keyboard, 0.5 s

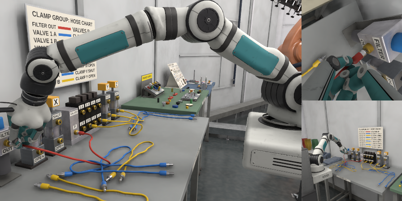R -362 256 604, -43 87 24, 22 -15 96, 15, tips 0 -11 148, -20 7 93, 16 22 147, -6 6 148, 12 4 124. Base. Camera 393, 0 22 98, 100 -1 0

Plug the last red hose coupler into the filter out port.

> x15 thumb 0 -4 1 ring -3 5 2
